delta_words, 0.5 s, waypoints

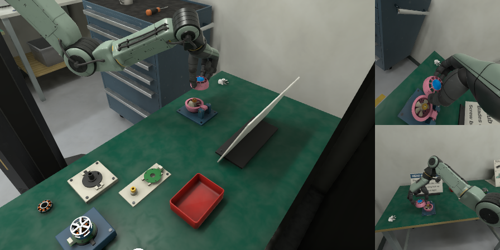R 51 455 783, -1 100 0, 58 1 82, 55, tips 20 17 149, 31 91 150, 8 90 149, -13 52 68. Base. Camera 569, 0 66 75, 100 -1 0

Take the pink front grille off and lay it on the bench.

R right 18 down 18 away 47 cw 35 tipright 1 close 15t501517498i499490499m500492498r500500500 B500500500
